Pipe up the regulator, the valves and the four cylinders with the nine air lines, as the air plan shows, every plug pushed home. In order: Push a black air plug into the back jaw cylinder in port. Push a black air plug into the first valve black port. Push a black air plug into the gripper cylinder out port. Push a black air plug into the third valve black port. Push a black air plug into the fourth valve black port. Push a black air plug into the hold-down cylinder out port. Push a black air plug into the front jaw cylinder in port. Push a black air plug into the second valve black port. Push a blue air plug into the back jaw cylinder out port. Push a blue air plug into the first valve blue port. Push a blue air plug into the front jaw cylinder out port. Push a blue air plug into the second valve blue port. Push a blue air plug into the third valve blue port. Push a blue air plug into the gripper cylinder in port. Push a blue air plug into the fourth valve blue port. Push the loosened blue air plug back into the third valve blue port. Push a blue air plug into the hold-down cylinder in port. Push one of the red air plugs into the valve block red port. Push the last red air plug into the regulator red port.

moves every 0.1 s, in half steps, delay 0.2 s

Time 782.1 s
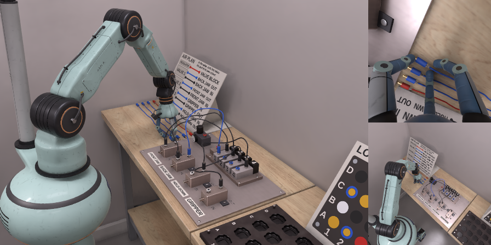C526 R482683604505599490457511590035t500458647i515509647m485509646e448555562

Ri497498500
Ri498498500
Ri497498500
hold
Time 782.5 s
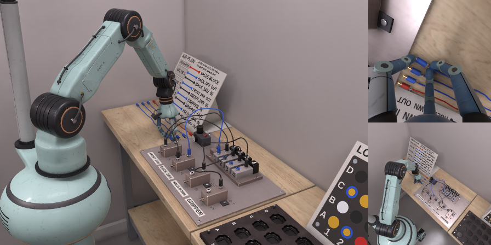C526 R482683604505599490457511590025t500459647i509505647m490505647e448555562

hold
R500502500t500501499
hold
hold
hold
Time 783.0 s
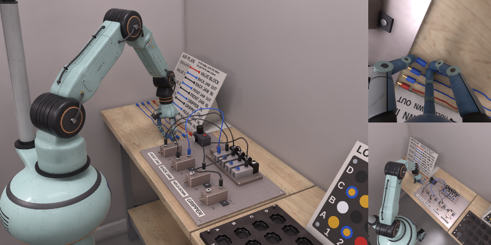C526 R482683604505599490457511590025t500459646i507504647m489505647e448555562

Rt500501500
Rt500501501
hold
R500500500
R500496500t500502501i498499500
R498490498t500502500i497498499
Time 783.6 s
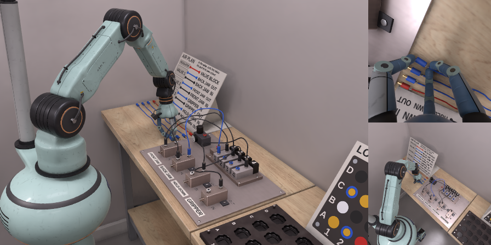C526 R482683604505599490457511590025t500459647i507504647m489505647e448555562

R498486498t500501500
R498480500t500499499
R500476500
R500474498
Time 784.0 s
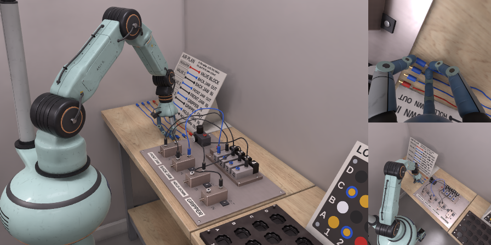C526 R482680604505599490457511590023t500460647i507504648m489504647e447553561

R500474496t500499500
R500476496
R500480498
R500486500
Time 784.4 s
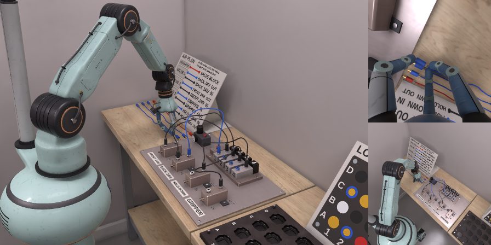C526 R482674603505599490457511590024t500459647i507504648m489504647e446550558

R500492500
hold
hold
Rt500513500
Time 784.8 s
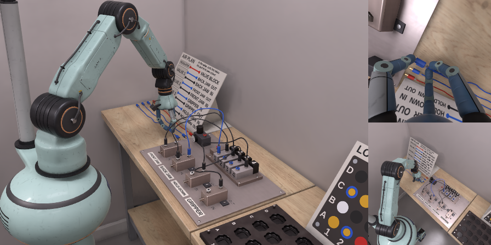C526 R482673603505599490457511590024t500459647i507504648m489504647e446549558

Rt500510503
Rt500510502
Rt500512501
Rt500515498
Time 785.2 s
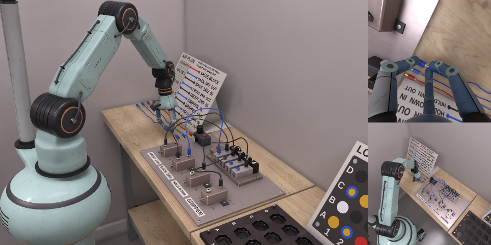C526 R482673603505599490457511590018t500469649i507504648m489504647e446549558

Rt500515498
hold
Rt500508498
Rt500507498
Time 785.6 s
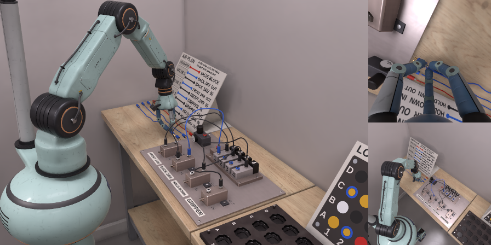C526 R482673603505599490457511590007t500485647i507504648m489504647e446549558

Rt500504499
Rt500499500
Rt500495501
Rt500492502
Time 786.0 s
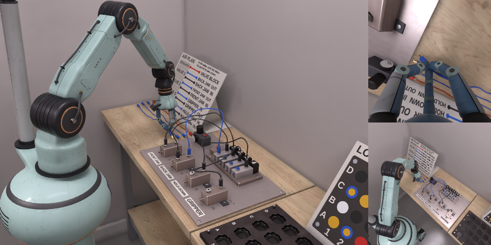C526 R482673603505599490457511590004t500490646i507504648m489504647e446549558

Rt500496501
Rt500500501
Rt500503499
hold
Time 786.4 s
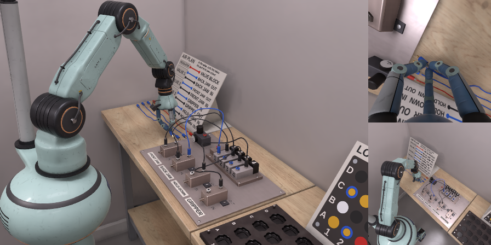C526 R482673603505599490457511590007t500484647i507504648m489504647e446549558

hold
hold
hold
R500490498502502500500
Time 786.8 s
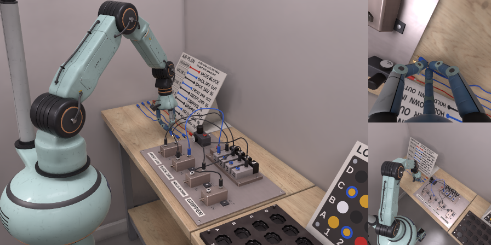C526 R482673603505599490457511590006t500487646i507504648m489504647e446549558

R500480498504506502500
R500470496504510504500
R499464494506512503500
R499462494508512503500
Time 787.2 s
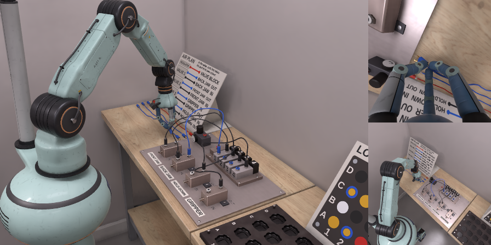C526 R481668603503600493462508592006t500487646i507504648m489504647e445546555

R499460494508514503500
R499462492508516503500
R499464492508520503500
R501468494508524503500
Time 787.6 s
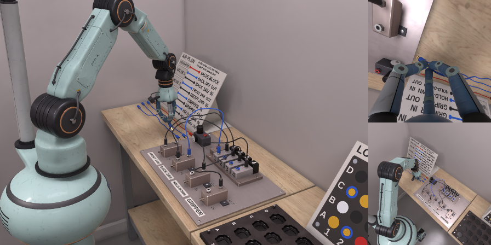C526 R481661601501600498470502596006t500487646i507504648m489504647e443540549

R503474492508526501500
R501476492510528499500
R499476492510528497500
R499478492508528499500
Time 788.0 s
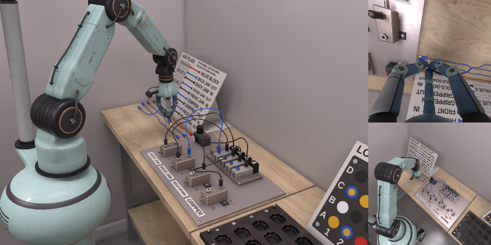C526 R481655600501600505489495599006t500487646i507504648m489504647e441535544

R501478492508528499500
R503478492508528499500
R501480490508526499500
R499482490508528499500
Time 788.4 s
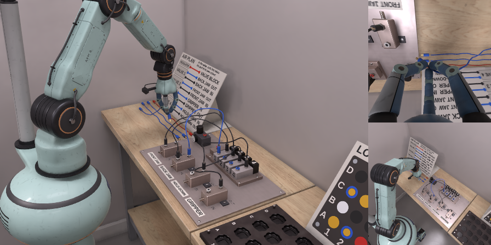C526 R482649598504599512513488598006t500487646i507504648m489504647e439531539

R499484490508528499500
R501484490508528499500
R501486490508528497500
R501488490510528497500
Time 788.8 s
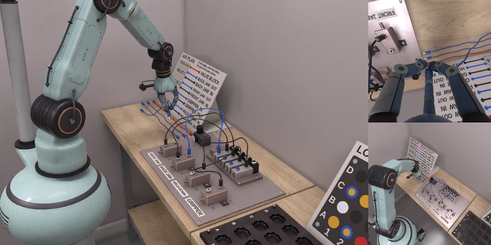C526 R482646596507598516531483594006t500487646i507504648m489504647e436528535

R501490490510528499500
R503494490508528499500
R503496492508528497500
R499498492508528495500
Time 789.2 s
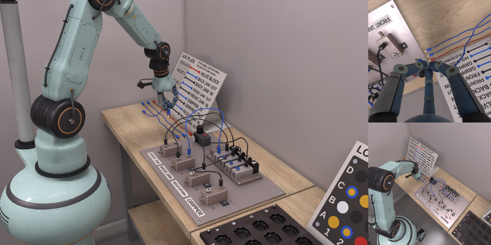C526 R482644594513597520549476584006t500487646i507504648m489504647e433525531

R499498492507528493500
R499500492505526491500
R499500492503526492500
R497500492505528491500
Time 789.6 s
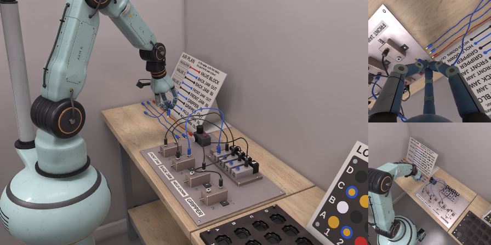C526 R482644592521595522564469571006t500487646i507504648m489504647e431524529

R497500492505528491500
R497498492505528489500
R499498492505528489500
R499498494505528491500
